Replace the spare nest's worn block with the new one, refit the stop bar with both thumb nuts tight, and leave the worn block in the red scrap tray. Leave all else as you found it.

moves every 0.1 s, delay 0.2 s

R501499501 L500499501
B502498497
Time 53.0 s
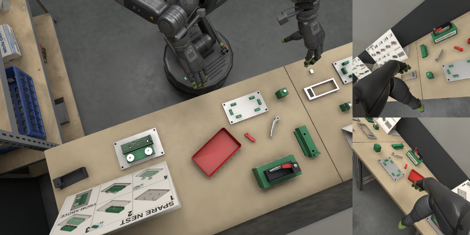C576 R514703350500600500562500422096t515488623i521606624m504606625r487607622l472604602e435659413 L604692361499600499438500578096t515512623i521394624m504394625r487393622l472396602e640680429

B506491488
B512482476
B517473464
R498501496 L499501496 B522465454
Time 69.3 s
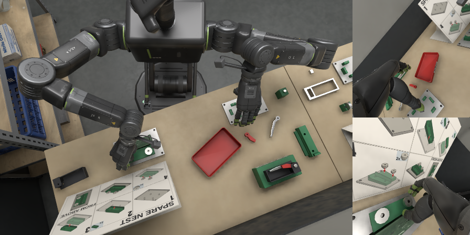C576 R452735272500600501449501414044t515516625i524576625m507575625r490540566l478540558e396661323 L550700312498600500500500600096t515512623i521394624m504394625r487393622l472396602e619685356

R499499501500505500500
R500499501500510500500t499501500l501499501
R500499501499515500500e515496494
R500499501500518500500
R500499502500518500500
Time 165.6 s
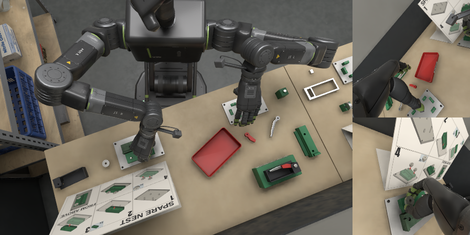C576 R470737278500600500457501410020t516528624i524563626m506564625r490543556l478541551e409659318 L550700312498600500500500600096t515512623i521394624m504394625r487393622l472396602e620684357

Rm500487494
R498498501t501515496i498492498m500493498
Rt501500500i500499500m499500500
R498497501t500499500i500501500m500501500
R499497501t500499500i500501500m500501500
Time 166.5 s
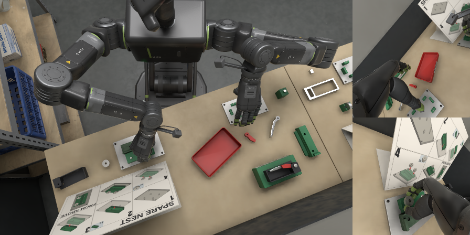C576 R470736278500600500457500410026t516526624i525566626m506566625r490543556l478541551e409659318 L550700312498600500500500600096t515512623i521394624m504394625r487393622l472396602e620684357

Ri499505499m501503500r500498507l501498506
Rt499503500i499496500m501497500r500498508l501498507
Rt499505500i500497500m500495500
Ri500497500m500495500
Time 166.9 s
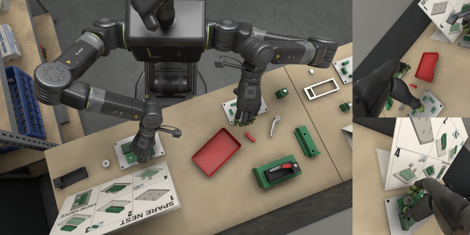C576 R470736279500600500457500410036t516522624i524574625m506572625r490541562l479540556e409659318 L550700312498600500500500600096t515512623i521394624m504394625r487393622l472396602e620684357

Rt500504500i500496500m500495500
Rm500495500
Rt500503500m500499500
Rt500498500i500496500
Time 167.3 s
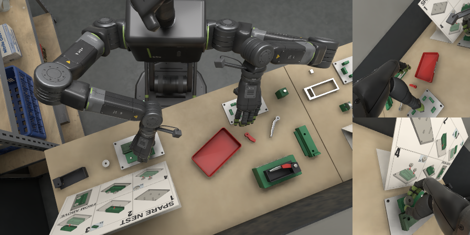C576 R470736279500600500457500410026t515527624i523568625m506566625r490540566l479539559e409659318 L550700312498600500500500600096t515512623i521394624m504394625r487393622l472396602e620684357

Rm500501499
Rt500504499i500499500m500496499r500500499
Rt501511498i499497499m500494498r500500497l500500498
Rt501514497i499495498m500493498
Rt501511498r500500497l501500497
R499499500500496500500t501511498m500493498r500500497e498498502
R500498500500489500500t501511497r500500497l501501497
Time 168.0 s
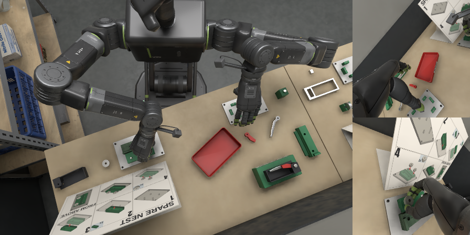C576 R470736279500600500457500410022t515528624i523566625m506565625r490540563l479539557e409659318 L550700312498600500500500600096t515512623i521394624m504394625r487393622l472396602e620684357

R500498500500479500500t501512497r500500497
R500498501500469499500
R499498501500463499500t501514496i499494499m499493497r500501497l500500498e465509512
R500498501500461499500m499492497l500500498
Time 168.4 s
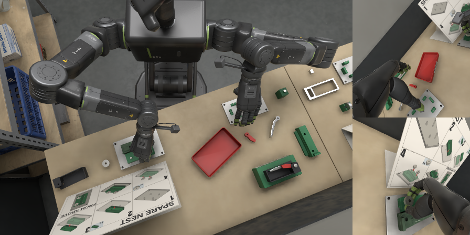C576 R470736279500600501476501403022t515528624i523566625m506564625r490540560l479540554e405659320 L550700312498600500500500600096t515512623i521394624m504394625r487393622l472396602e620684357

R500498501499462499500m500492497r500501498
R500499501499462499500t501514496r500501498l500501499e471513511
R499499501500461500500
R500499501500461500500t501515496i500493498r499501499l500501499
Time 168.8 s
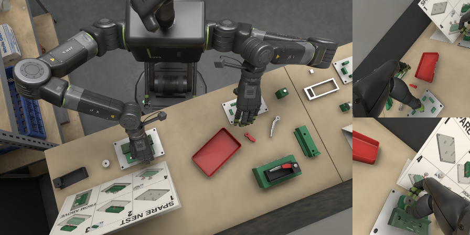C576 R470736279500600501529501404022t515528624i523566625m506564625r490541558l479540552e392664324 L550700312498600500500500600096t515512623i521394624m504394625r487393622l472396602e620684357

R500499501500462499500t501516496m500491497r499501499
R500499501500462499500l500501499e485527499
R500499502499462500500t502516495r500501499e488536494
R500499502499462500500
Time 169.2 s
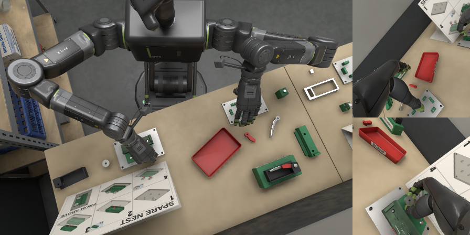C576 R469736279500600501574501432021t514528624i524565625m506564625r490542556l479541551e383669327 L550700312498600500500500600096t515512623i521394624m504394625r487393622l472396602e620684357

R499499502500461500500
R500498502500460500500
R500499502500461500500e515519484
R500499502500462500500
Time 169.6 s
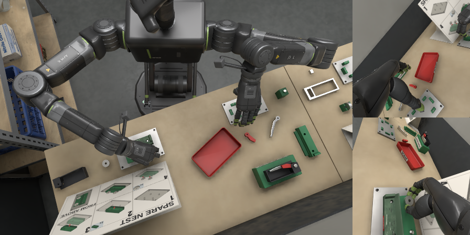C576 R469736278500600500599500487021t515529624i524566625m506564626r490543556l478542551e382686322 L550700312498600500500500600096t515512623i521394624m504394625r487393622l472396602e620684357

R500499502500461500500
R499499502500461500500e527510481
R499499502500461500500
R499499502500461500500
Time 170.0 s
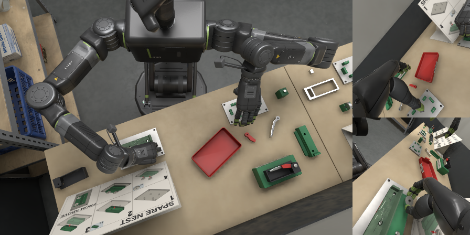C576 R469736278500600500592500539021t514528624i524566625m506564626r490543556l478542551e391691315 L550700312498600500500500600096t515512623i521394624m504394625r487393622l472396602e620684357

R498499502500461500500e535502484
R498499502500461501500e536495486
R499499502499464501500
R499499502499471501500
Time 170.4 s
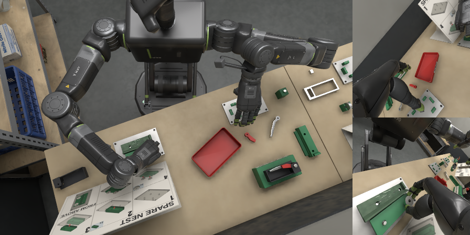C576 R469736277501600501564499577021t514528624i524565625m506564626r490543556l478542551e400693310 L550700312498600500500500600096t515512623i521394624m504394625r487393622l472396602e620684357

R498498502500481501500e519497495
R498499501500491501500
hold
hold
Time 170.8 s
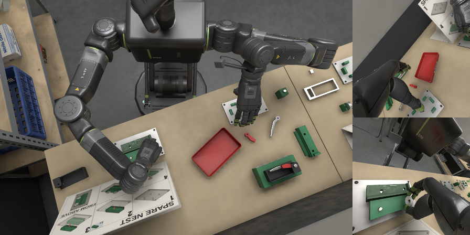C576 R469736277501600501533499594021t515528624i524565625m506563625r490543556l478542551e411692306 L550700312498600500500500600096t515512623i521394624m504394625r487393622l472396602e619684357

R498499501499500501500
Rt502514497i499496499m499494497
Rt501505499i500498500m500498499
Rt500499500i500501500m500501500
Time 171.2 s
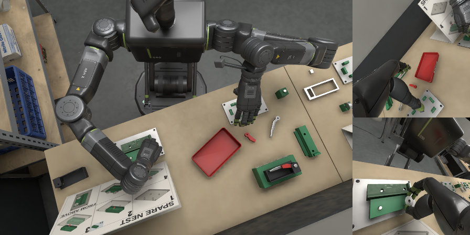C576 R469736277501600501531499595021t515528624i524565625m506563625r490543556l478542551e412691306 L550700312498600500500500600096t515512623i521394624m504394625r487393622l472396602e620684357

Rt500499500i500501500
R498499501t500499500i500502500m500502500
Rt500498500i500502500m500502500
Rt500495500i500506500m500506500r500500501l500500501
Rt500492500i500511500m500512500r500498504l500498504
Rt501495500i500512500m500509500r500499504l500499503
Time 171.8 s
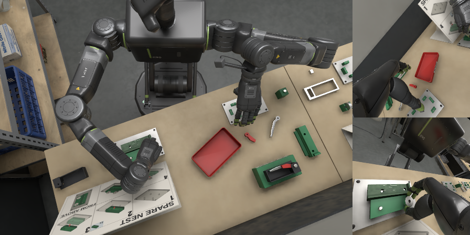C576 R469736277500600500532500595027t514524624i524567625m506566626r490543556l478542551e412691306 L550700312498600500500500600096t515512623i521394624m504394625r487393622l472396602e620684357

Ri500513501m500504500r500498506l500499504
R500499502500501500500i500512501l500500503
R500498502500507500500i501512501r500500504l500500503
R499497501500516500500r500500502
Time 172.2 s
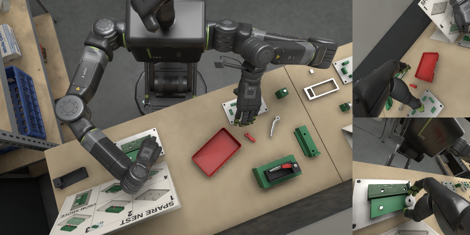C576 R469736277500600500532500595042t515519624i523576625m506576626r490541562l478540555e412691306 L550700312498600500500500600096t515512623i521394624m504394625r487393622l472396602e620684357

R498497501499530500500i500495500r500500503l501499503e474498508
R498498501499542500500i500492500
R499498501500549500500e457495519
R499498501500551499500
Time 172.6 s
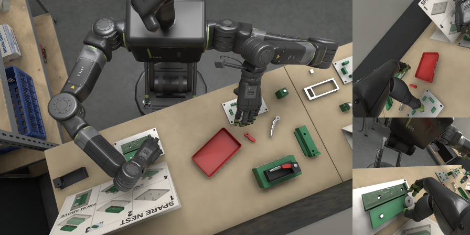C576 R469735277499600500558501581044t515518624i524580625m506575626r490540565l478540559e406691308 L550700312498600500500500600096t515512623i521394624m504394625r487393622l472396602e620684357

R500498501500551499500e460489524
R499499501499551499500
R500499501499551499500e471478525
R500498501499549499500
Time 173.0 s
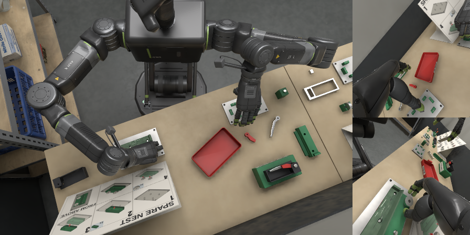C576 R469735278499600501597501524042t515518624i524576625m506575626r490540566l479540559e390688316 L550700312498600500500500600096t515512623i521394624m504394625r487393622l472396602e620684357

R500498501500545499500e492464519
R500498501500539499500
R500498502500537500500e509458513
R500499502500537500500
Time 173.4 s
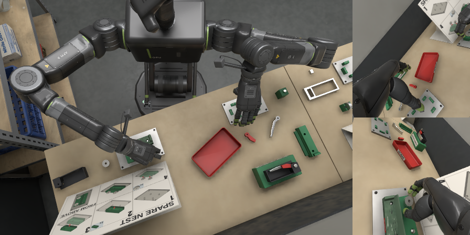C576 R469735279500600501589500454042t515518624i524575625m506575626r490540566l479539559e382673326 L550699312498600500500500600096t515512623i521394624m504394625r487393622l472396602e620684357

R500499501500537500500e512480502
R500499501500539500500e507502492
R499499501500544500500
R499498500499549500500
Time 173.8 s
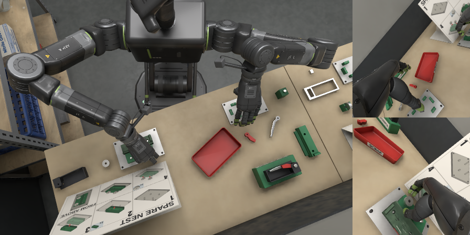C576 R470735279500600501560501420042t515518624i524575625m506575626r490540566l479539559e386664328 L550700312498600500500500600096t515512623i521394624m504394625r487393622l472396602e619684356

R500499500499551500500
R500499500500551500500
R500499500500551501500e549487485
R499499501500551501500
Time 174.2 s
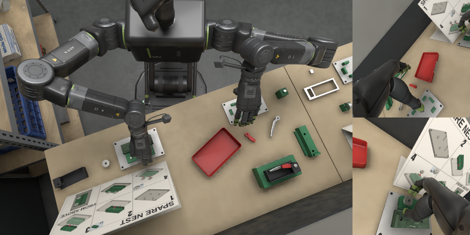C576 R470735279501600500497500400042t515518624i524575625m506575626r490540566l479539559e395662323 L550700312498600500500500600096t515512623i521394624m504394625r487393622l472396602e620684357

R499499501500552501500e549494487
R500498502501552500500
R500499503501552500500
R499501502501551501500e538506492
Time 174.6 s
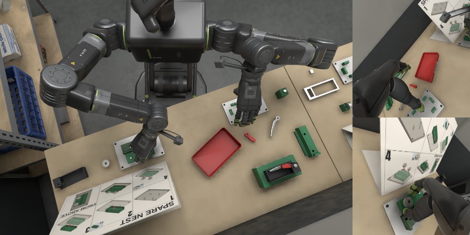C576 R470735278501600500432500427042t515518624i524575625m506575626r490540566l479539559e413659317 L550699312498600500500500600096t515512623i521394624m504394625r487393622l472396602e619684356

R499499501501551501500e535504495
R500499500500548500500
R500500501500536500500
R499503502500523500500
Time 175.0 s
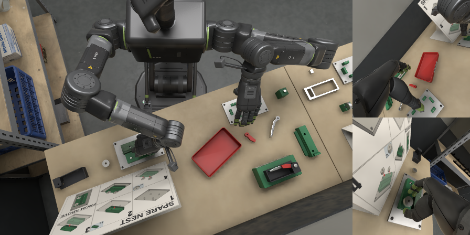C576 R471735278500600500401500490042t515518624i524575625m506575626r490540566l479540559e428661314 L550700312498600500500500600096t515512623i521394624m504394625r487393622l472396602e619684356

R499502501500511500500
R499501501
hold
hold
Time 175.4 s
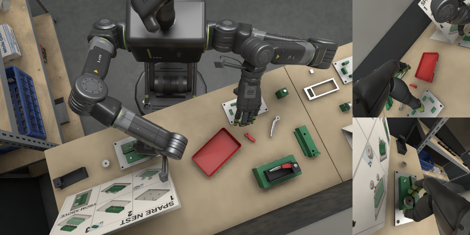C576 R470736277500600500402500519042t515518624i524575625m506575625r490540566l479540559e432664312 L550700312498600500500500600096t515512623i521394624m504394625r487393622l472396602e619684356

Rt500503500i500497500m500496500
Rt500504500i500496500m500495500
Rt500504500i500496500m500495500
Rt500504500i500496500m500495500
Rt500504500i500496500m500495500
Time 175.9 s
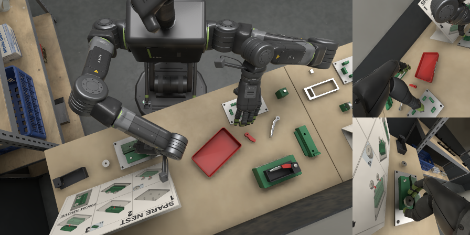C576 R470736277500600500402500519035t515521624i524572625m506570625r490540566l479539559e433664311 L550700312498600500500500600096t515512623i521394624m504394625r487393622l472396602e619684356

Rt500504500i500496500m500495500
Rt499504500i500496500m500495500
Rt499504500i500496500m500501500
Rt500499500i500496500
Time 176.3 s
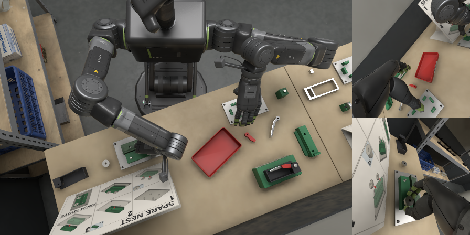C576 R470736277500600500402500519025t515526624i524567625m506565626r490540566l479540559e432664311 L550700312498600500500500600096t515512623i521394624m504394625r487393622l472396602e619684356

Rt500503499i499500500m500497499
Rt501509498i499497499m500493498r500500498l500500499
Rt501511498i499496499r500500497l500500497
Rt501512497i499495498m499493497r500500497l501500497
Ri499495499m499493498r500500497
R499499501500495500500r500500497l501501498
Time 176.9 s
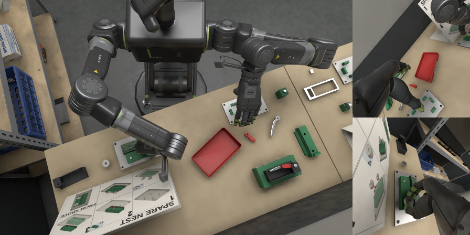C576 R470736277500600500402500519023t515527624i524566625m507565625r490540565l479540558e432664311 L550700312498600500500500600096t515512623i521394624m504394625r487393622l472396602e619684356

R499498501500487500500t500511497r500500497l500500498
R499498501500476500500i500494498r500500497l500500498e494490505
R499498501500466500500t499512497m500493497r500501497l500500498
R499498501499461499500
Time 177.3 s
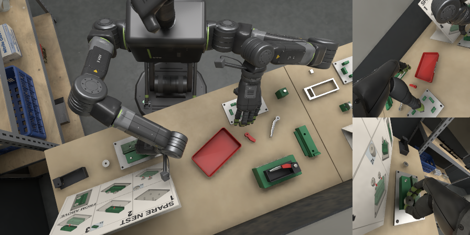C576 R471736277500600500401500511022t516528624i523565625m506565626r490540561l479540555e432664312 L550700312498600500500500600096t515512623i521394624m504394625r487393622l472396602e619684356

R499499501499460499500t499511497i499496499r500501498l500501498
R499499501500460500500r500501498e476491508
R499499501500460500500
R499499501500459500500t498511497r499501499l500501499
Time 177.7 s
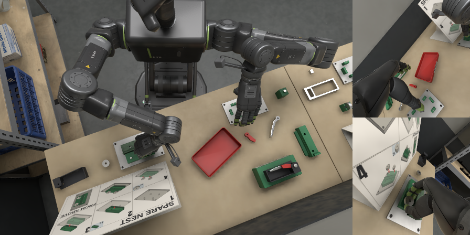C576 R471736278501600500408501460022t516528624i524565625m506565625r490541558l479540553e425660314 L550700312498600500500500600096t515512623i521394624m504394625r487393622l472396602e619684357

R499498501500459499500r499501499e466498509
R499498501500459500500
R498499501500460500500t499512497i499495499r500501499
R498499501500460499500t499514496m500492497e461508512
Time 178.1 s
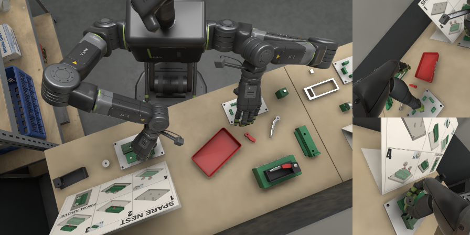C576 R471736278500600501450501413022t516528624i524565625m506565625r490542556l478542551e410658319 L550700312498600500500500600096t515512623i521394624m504394625r487393622l472396602e620684357

R498499501500460499500t499516495i499494498m500491497
R499499501500459499500
R499499501500460499500t498516495e466514512
R499499501500460499500
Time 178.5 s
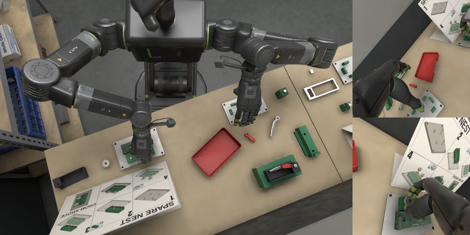C576 R470736279500600501498501400021t516528624i523565625m506565625r490543556l478542551e398660322 L550700312498600500500500600096t515512623i521394624m504394625r487393622l472396602e620684357

R499499501500459500500
R499499500500460500500
R499499500500462499500
R499499500500462499500e486533496
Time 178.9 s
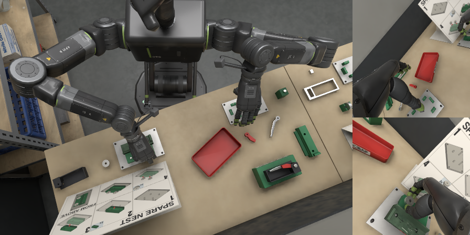C576 R470736279499600501552501415021t515529624i523565625m506565626r490543556l478542551e386666326 L550700312498600500500500600096t515512623i521394624m504394625r487393622l472396602e620684357

R499499500500461499500
R499499500501459499500
R499499500501459500500
R499499501500459500500
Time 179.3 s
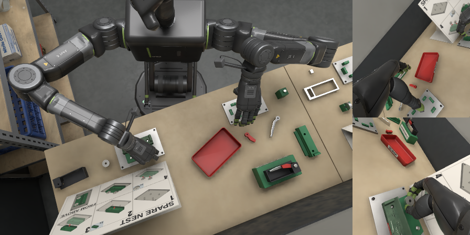C576 R469736279500600500589500454021t515529624i523565625m506565626r490543556l478542551e380678326 L550700312498600500500500600096t515512623i521394624m504394625r487393622l472396602e620684357

R499499501500459500500
R499499500501458500500e524515480
R500499501501459500500t499515496m500490496
R500499501501459500500
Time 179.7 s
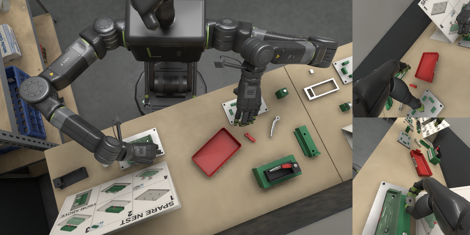C576 R469736278500600500599500516021t515529624i523565625m506565626r490543556l478542551e387690317 L550700312498600500500500600096t515512623i521394624m504394625r487393622l472396602e620684357

R500499501501459500500e535504481
R500499501500458501500
R500499502500458501500e540497484
R500499502500463501500
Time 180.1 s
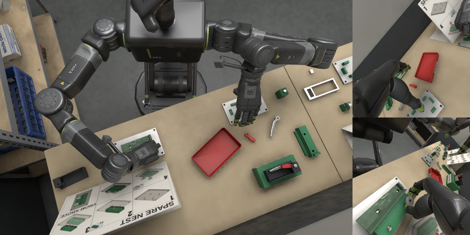C576 R469736278501600500579500561021t515529624i523565625m506565625r490543556l478542551e396692312 L550700312498600500501500600096t515512623i521394624m504394625r487393622l472396602e619684356

R500499502501471501500e528496492
R500499502501481501500
R500499502501491501500
R500499502500497501500
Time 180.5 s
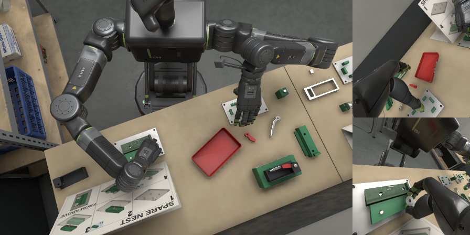C576 R469736277501600500537500593021t515528624i523564625m506565625r490543556l478542551e410691306 L550700312498600500500500600096t515512623i521394624m504394625r487393622l472396602e620684357

hold
hold
Rt499508498i500497499m500495498
Rt500501500i500501500m500500501
